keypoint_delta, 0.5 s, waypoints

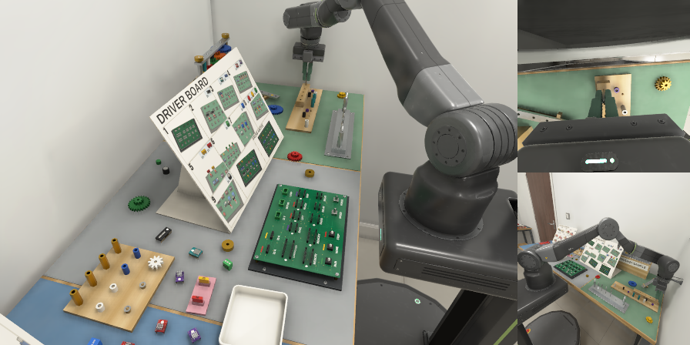R 185 508 1233, 2 100 8, 97 0 -24, 5. Camera 1372, 0 62 79, 100 -1 0

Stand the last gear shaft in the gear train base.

R503432492505501499495501502
